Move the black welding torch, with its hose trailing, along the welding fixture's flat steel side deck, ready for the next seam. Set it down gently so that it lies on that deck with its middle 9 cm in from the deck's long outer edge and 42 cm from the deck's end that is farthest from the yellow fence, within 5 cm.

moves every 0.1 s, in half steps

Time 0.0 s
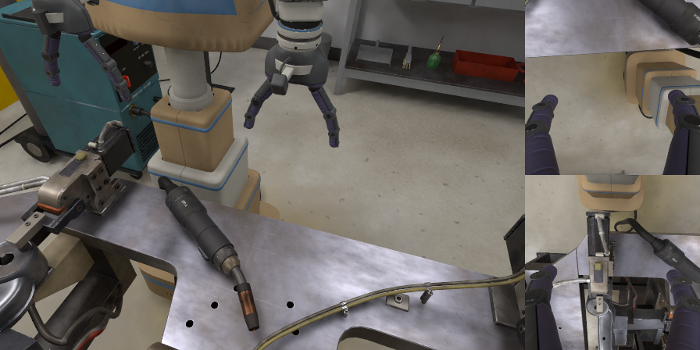C544 R427575381500600501595500468126t500426646i500574647e386499414 L514586364500600500405500533126t500575646i500426647e552484389

R499498504 L499496504
hold
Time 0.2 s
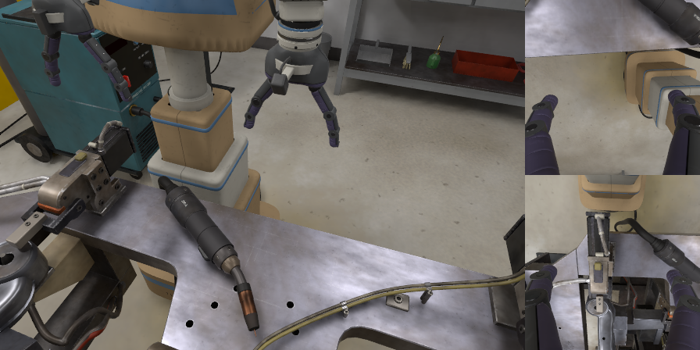C544 R427575381500600501595500468126t500426646i500574647e386499414 L514586364500600500405500533126t500575646i500426647e552484389

L504496501498496500500
L513494497498490502500
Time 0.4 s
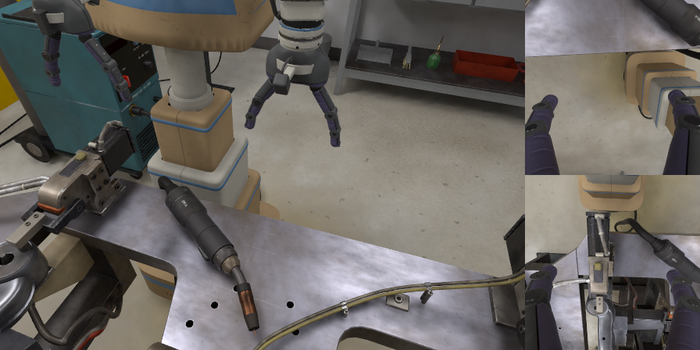C544 R427575381500600501595500468126t500426646i500574647e386499414 L515586363500600499405501531126t500575646i500426647e552484389

L524492493495482503500
L534490493495474503500e528502522
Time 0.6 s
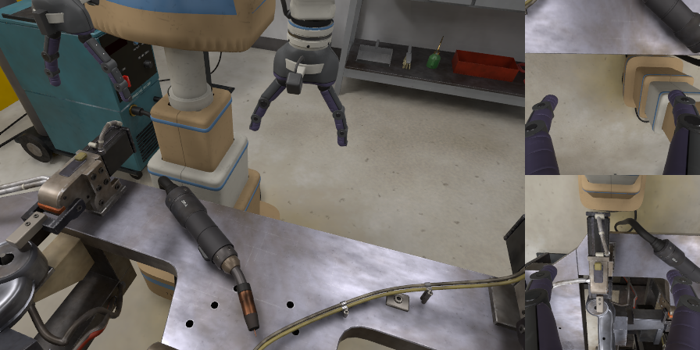C544 R427575381500600501595500467126t500426646i500574647e386499414 L517585362499600498403500526126t500575646i500426647e555485391

L540490492495468505500e533502527
L546490493494464507500e542510533
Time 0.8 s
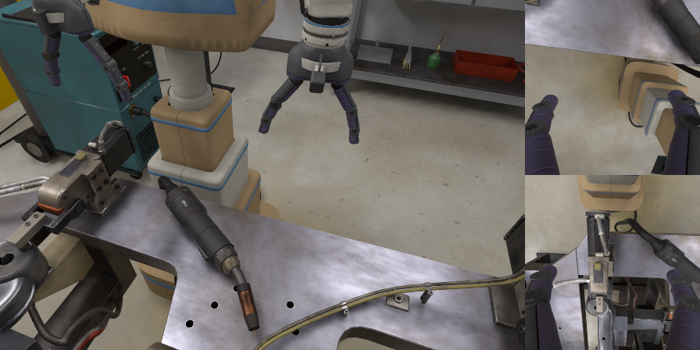C544 R427575382500600501595500467126t500426646i500574647e386499414 L522585361497600496401497511126t500575646i500426647e559485394

L550494496494460507500e550520537
L549500500496454509500e553528540
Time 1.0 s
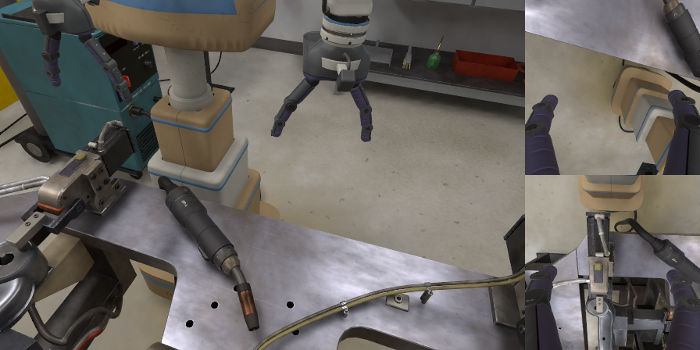C544 R427575382500600501595500467126t500426646i500574647e386499414 L526584361495600494400495500126t500575646i500426647e564487399

L546508505497450514500e555538540
L536518512501450516500e557548540
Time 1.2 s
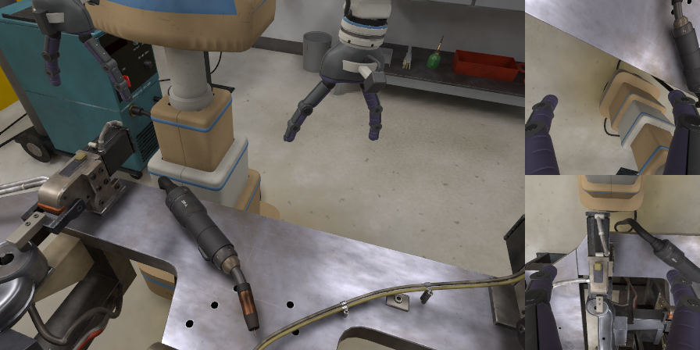C544 R427575381500600501595500467126t500426646i500574647e386499414 L532586361490599491403488478126t500575646i500426647e570491404

L525528517504450521500
L510536522508452522500e549572530
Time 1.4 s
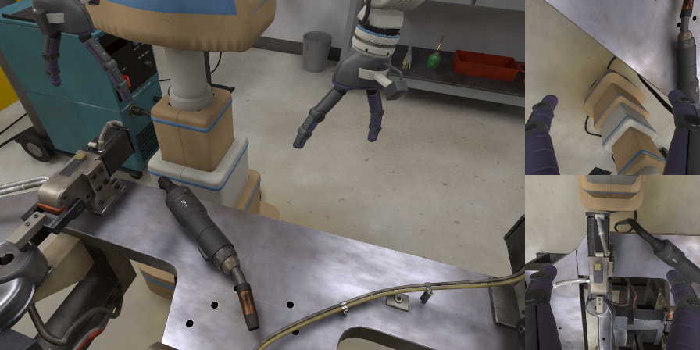C544 R427575382500600501595500468126t500426646i500574647e386499414 L534589362485598491408482464126t500575646i500426647e577497408

L489542524511458525500e537578518
L468550524515462526500e531590506
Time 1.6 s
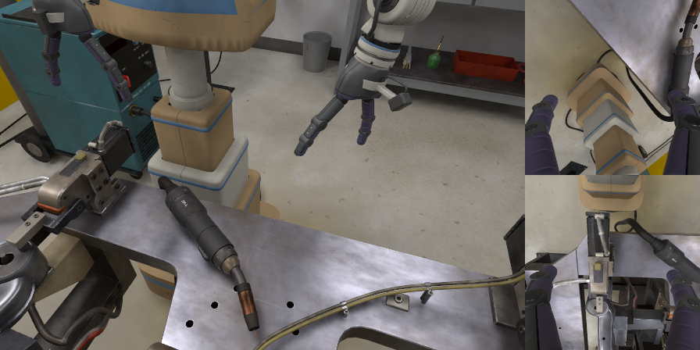C544 R427575382500600501595500467126t500426646i500574647e386499414 L532595365475596492419474447126t500575646i500426647e581505411

R497498504 L448550524517470526500e518596493
L432548525519476524500e506598481
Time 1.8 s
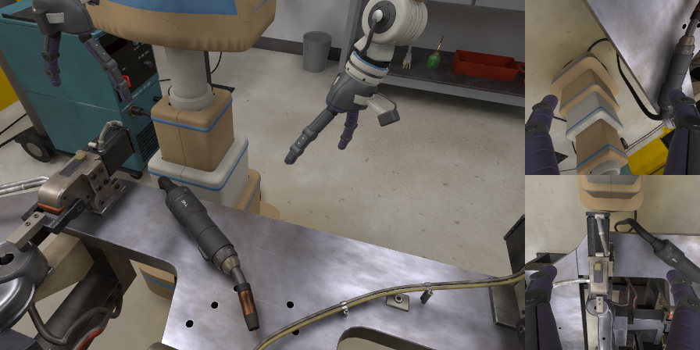C544 R427575381500600501595500468126t500426646i500574647e386499414 L528599367468595494426472439126t500575646i500426647e583515411

L415542525522482521500
L403536525521490517500
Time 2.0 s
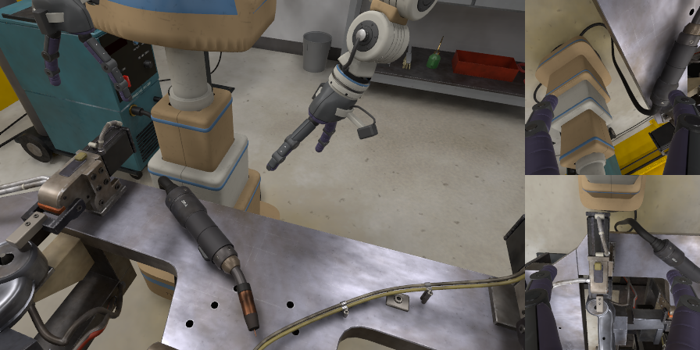C544 R427575381500600501595500467126t500426646i500574647e386499414 L517605369459591501434471430126t500575646i500426647e583524407

L401530525520496512500e467572440
L401522523517502508500e456552434
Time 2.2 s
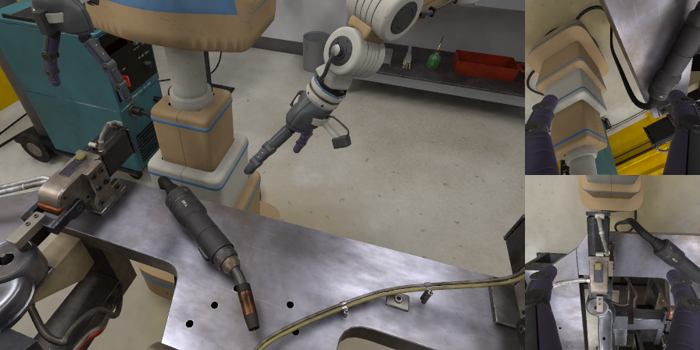C544 R427575381500600501595500467126t500426646i500574647e386499414 L509608371456590505436473428126t500575646i500426647e580533402

L408512520512508500500e446532426
L421508518509510494500e440516424
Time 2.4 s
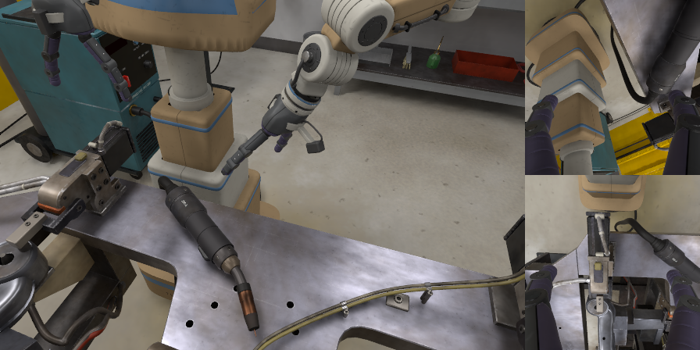C544 R427575381500600501595500467126t500426646i500574647e386499414 L497610374456589512433477429126t500575646i500426647e574536394

L436504513506512489500e435504427
L451502508501512484500e433488431
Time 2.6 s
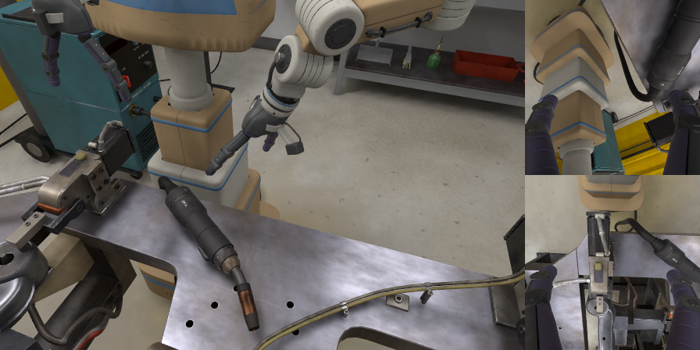C544 R427575381500600501595500467126t500426646i500574647e386499414 L492610374460590515431481431126t500575646i500426647e568537386

L467498501496512479500e437472440
L481496494493510476500e436464446
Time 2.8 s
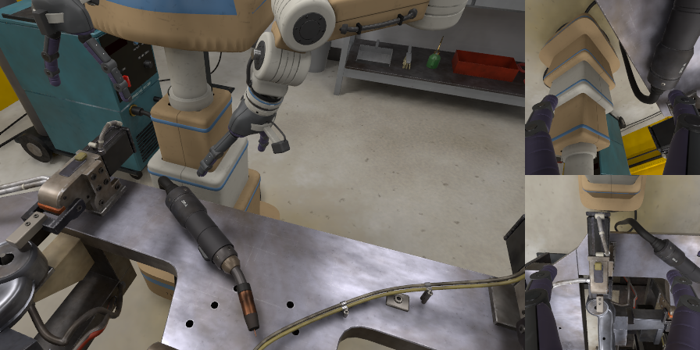C544 R427575381500600501595500467126t500426646i500574647e386499414 L489611374467593516426485434126t500575646i500426647e561534380

L495494487491508476500e438458453
L504490480487506475500e446452464
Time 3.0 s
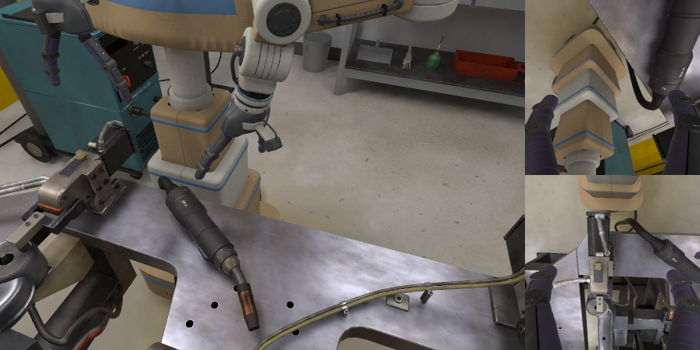C544 R427575381500600501595500467126t500426646i500574647e386499414 L489610372478597513423491437126t500575646i500426647e555530375

L509488475484504476500e450450473
L513486474484502476500e456452477
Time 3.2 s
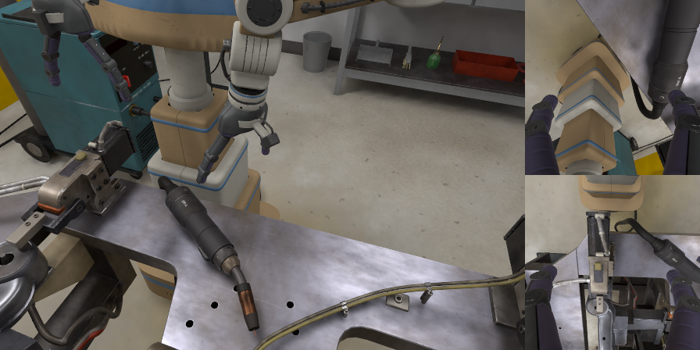C544 R427575381500600501595500467126t500426646i500574647e386499414 L490609369486599508421494439126t500575646i500426647e550525372

L515484475486502479500e460460484
L515486479487500483500e469466490
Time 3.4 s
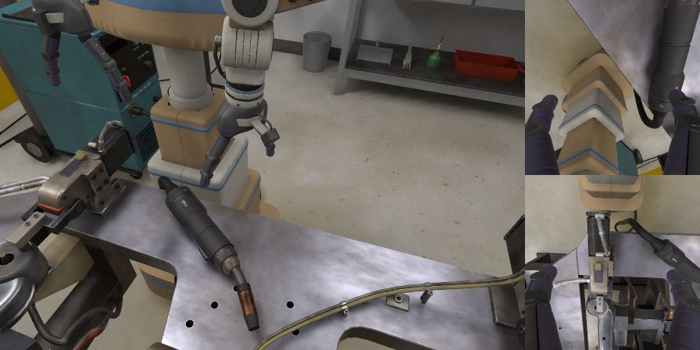C544 R427576381500600501595500467126t500426646i500574647e386499414 L492608366494600504421497439126t500575646i500426647e546520370

L512488482490500488500e479474494
L508488489493500493500e484482497
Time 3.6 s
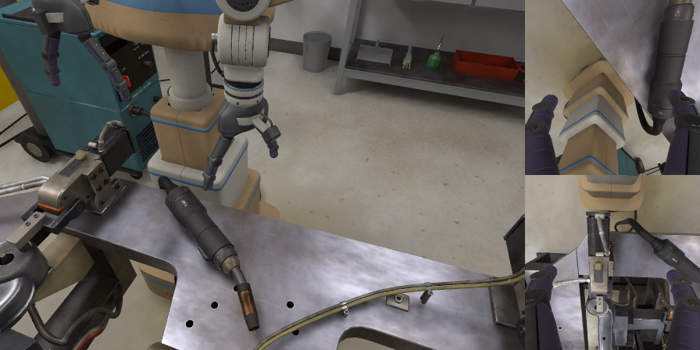C544 R427575381500600501595500467126t500426646i500574647e386499414 L494607364497600501421498439126t500575646i500426647e544517369

L505492497495500495500
hold
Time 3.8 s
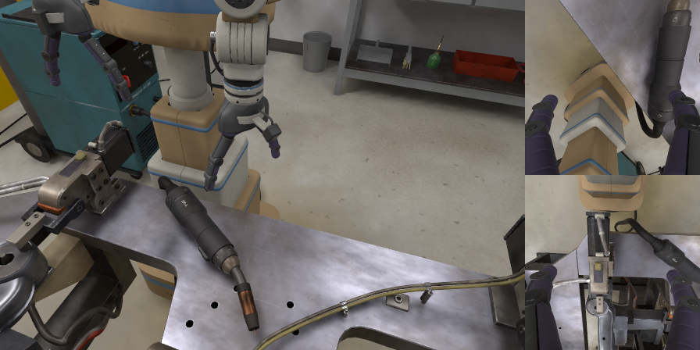C544 R427575381500600501595500467126t500426646i500574647e386499414 L494607363498600499421498439126t500575646i500426647e543516369

hold
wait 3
L497494505
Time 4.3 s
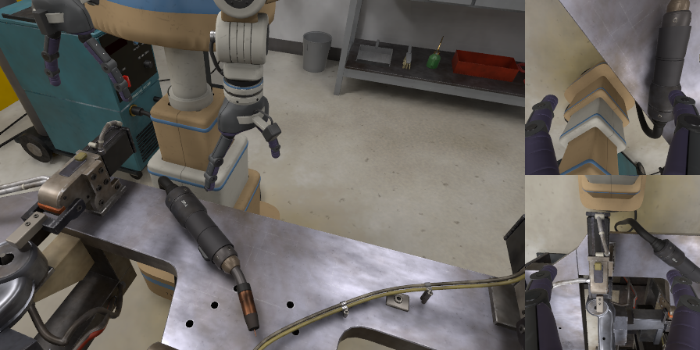C544 R427575381500600501595500467126t500426646i500574647e386499414 L494607363499600499421498439126t500575646i500426647e543516369

hold
hold
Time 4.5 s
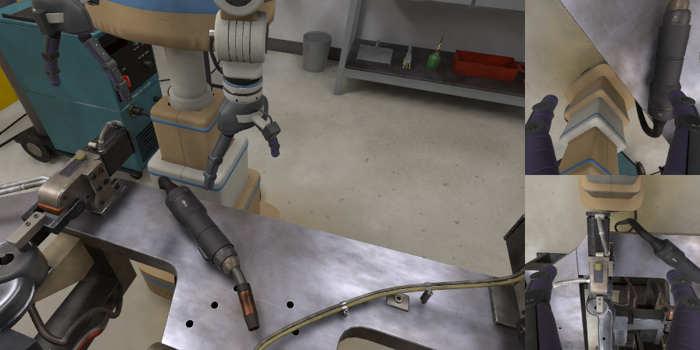C544 R427575381500600501595500467126t500426646i500574647e386499414 L494606363499600499421498439126t500575646i500426647e543516369

hold
L476498499e471490492
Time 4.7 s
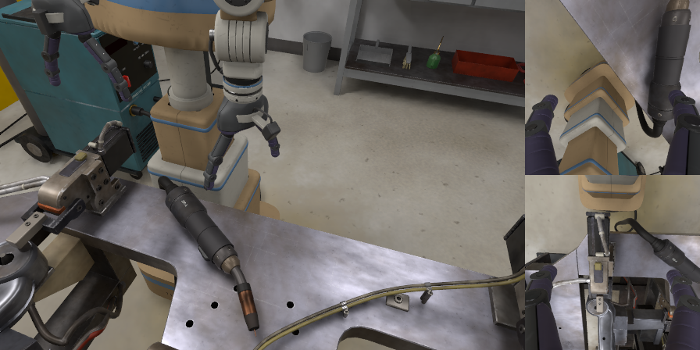C544 R427575381500600501595500467126t500426646i500574647e386499414 L494606363499600499421498439126t500575646i500426647e543516369

L451498492e446484485
L427496487e422484482
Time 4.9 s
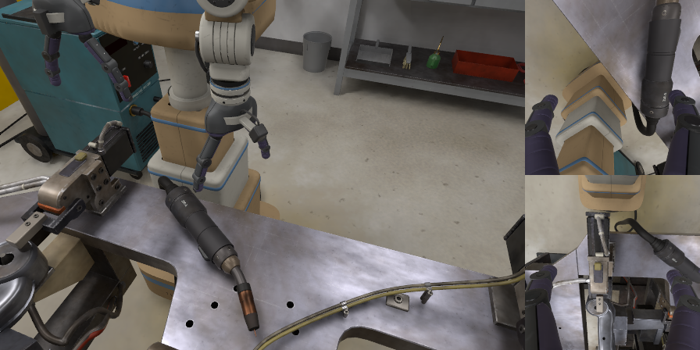C544 R427575381500600501595500467126t500426646i500574647e386499414 L487606362499600499421499439126t500575646i500426647e537514367

L413494484
L414500482500500500500
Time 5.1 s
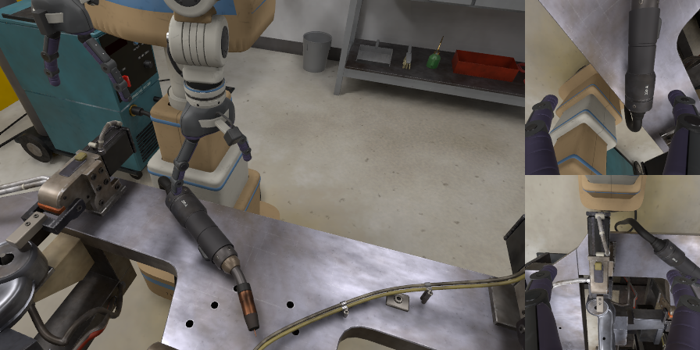C544 R427575381500600501595500468126t500426646i500574647e386499414 L478606360499600499421499439126t500575646i500426647e528512365

L424508484
L445520489
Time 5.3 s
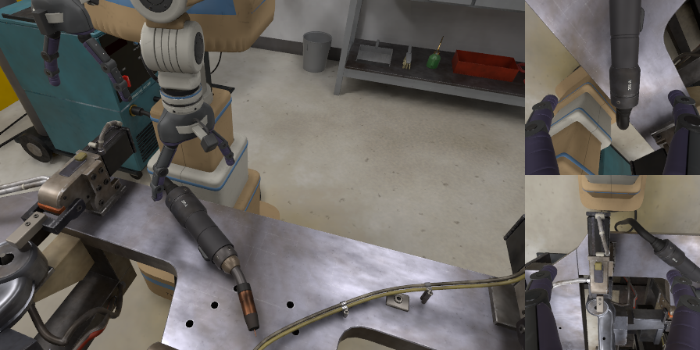C544 R427575381500600501595500468126t500426646i500574647e386499414 L471608358500600500421500439126t500575646i500426647e520513364

L466528495
L486520499
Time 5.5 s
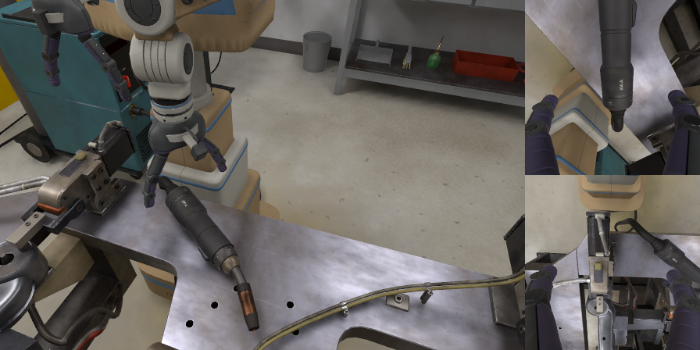C544 R427575381500600501595500467126t500426646i500574647e386499414 L468611357499600500421499439126t500575646i500426647e516516364

hold
hold
